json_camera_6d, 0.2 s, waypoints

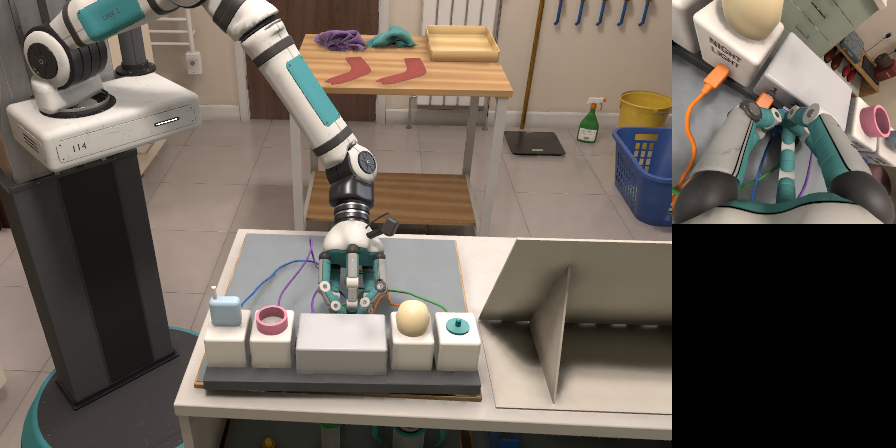R 25 142 998, 0 93 -36, -95 11 29, 7, tips 0 -9 142, 4 0 139, 6 9 142, -3 14 144, -11 -11 144. Base. Camera 1560, 0 -85 -53
{"arm": {"position": [0.025, 0.142, 0.998], "rotation": [-0.311, -0.343, -0.887, -0.950, 0.108, 0.292], "gripper": 0.007, "thumb": [0.000, -0.009, 0.142], "index": [0.004, 0.000, 0.139], "middle": [0.006, 0.009, 0.142], "ring": [-0.003, 0.014, 0.144], "little": [-0.011, -0.011, 0.144]}, "base": [0.000, 0.000, 0.000]}

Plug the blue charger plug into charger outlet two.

{"arm": {"position": [0.025, 0.147, 0.991], "rotation": [-0.312, -0.345, -0.885, -0.950, 0.112, 0.291], "gripper": 0.019, "thumb": [0.000, 0.010, 0.127], "index": [-0.019, 0.007, 0.117], "middle": [-0.012, -0.017, 0.116], "ring": [0.013, -0.017, 0.114], "little": [0.020, 0.009, 0.114]}, "base": [0.000, 0.000, 0.000]}
